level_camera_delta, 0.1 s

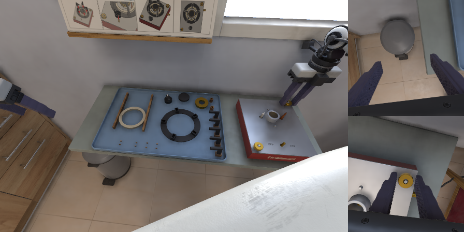R 466 457 431, 0 100 0, 100 0 -3, 35. L -447 383 316, 3 95 31, 99 0 -10, 93. Base. Head -20 52. Camera 526, 0 79 62, 100 0 0

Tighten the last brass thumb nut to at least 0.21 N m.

R501500500500500500465 B500500500 E500500
